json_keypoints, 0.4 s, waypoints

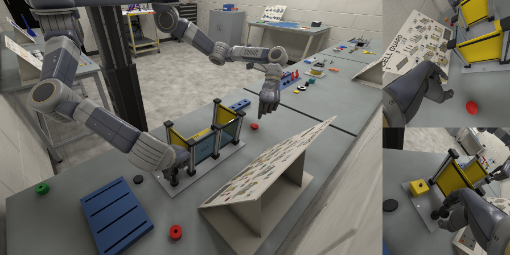R 550 -114 85, 0 0 -100, -46 89 0, 43, tips 15 18 124, 24 75 125, 6 75 125, -10 40 66, -21 39 59. L 575 333 134, 0 0 -100, -50 86 0, 17, tips 15 -25 124, 15 -69 125, 6 -44 74, -10 -40 66, -21 -39 60. Base. Camera 875 -306 568, -60 50 -63, 64 77 0
{"right": {"points": [549.7, -115.0, 205.5, 564.3, -142.2, 85.4, 535.3, -86.8, 85.6], "thumb": [15.2, 17.9, 124.5], "index": [24.2, 75.4, 125.1], "middle": [5.9, 75.4, 125.2], "ring": [-10.1, 40.3, 65.9], "little": [-21.1, 39.3, 59.5]}, "left": {"points": [575.2, 333.3, 254.3, 565.8, 349.1, 134.3, 584.3, 317.3, 134.3], "thumb": [15.0, -24.6, 124.3], "index": [15.4, -69.2, 125.4], "middle": [6.4, -43.6, 74.1], "ring": [-9.9, -40.1, 66.1], "little": [-21.1, -38.7, 59.7]}, "base": [0.0, 0.0, 0.000]}

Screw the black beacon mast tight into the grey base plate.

{"right": {"points": [550.7, -114.2, 205.5, 563.3, -136.8, 85.4, 537.8, -90.9, 85.5], "thumb": [15.2, 22.9, 124.5], "index": [24.2, 71.4, 125.1], "middle": [5.9, 70.4, 125.2], "ring": [-10.2, 40.7, 65.4], "little": [-20.8, 39.4, 59.5]}, "left": {"points": [576.0, 333.7, 253.8, 566.6, 349.2, 133.8, 584.8, 318.0, 133.8], "thumb": [14.8, -24.7, 124.3], "index": [16.0, -69.0, 125.3], "middle": [6.3, -43.7, 74.3], "ring": [-9.9, -40.1, 66.0], "little": [-20.9, -38.6, 59.8]}, "base": [0.1, 0.0, 0.000]}
